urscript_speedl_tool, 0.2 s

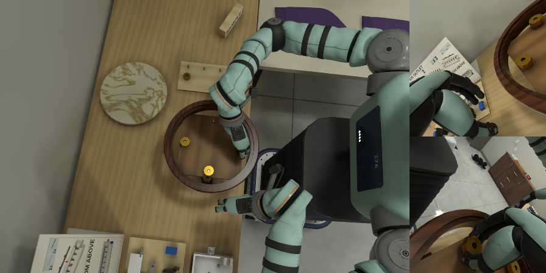R 111 842 192, 0 100 0, 34 0 -94, 22, tips 12 22 104, 20 57 105, 5 56 105. L 89 805 23, 0 100 0, 99 0 14, 39, tips 12 -14 104, 20 -65 105, 5 -65 105. Base. Camera 1841, 2 97 25, 100 -2 0

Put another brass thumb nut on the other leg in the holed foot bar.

speedl(in_tool([0.001, -0.001, 0.022, 0.00, 0.00, 0.00]), a=5) # right
rq_move(233) # right
set_thumb([0.000, 0.000, 0.000]) # right
set_index([0.000, 0.000, 0.000]) # right
set_middle([0.000, 0.000, 0.000]) # right
speedl(in_tool([0.000, 0.000, 0.000, 0.00, 0.00, 0.00]), a=5) # left
rq_move(129) # left
set_thumb([0.000, 0.000, 0.000]) # left
set_index([0.000, 0.000, 0.000]) # left
set_middle([0.000, 0.000, 0.000]) # left
set_base([0.000, 0.000, 0.00])
